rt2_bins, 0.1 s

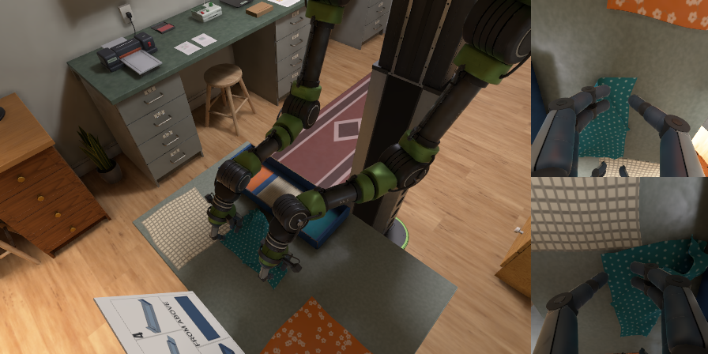R 624 -150 51, -2 0 -100, -100 1 2, 30, tips 0 -24 145, 12 23 147, -12 23 147. L 614 53 61, 0 -1 -100, 100 4 0, 24, tips 0 21 145, 12 -21 146, -12 -20 146. Base. Camera 866 350 950, -41 -49 -77, -71 70 -7

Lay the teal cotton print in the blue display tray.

0 128 128 124 128 129 126 193 128 128 128 128 128 128 128 128 128 128 128 123 129 129 129 203 128 130 129 128 127 129 128 127 129 128 128 128
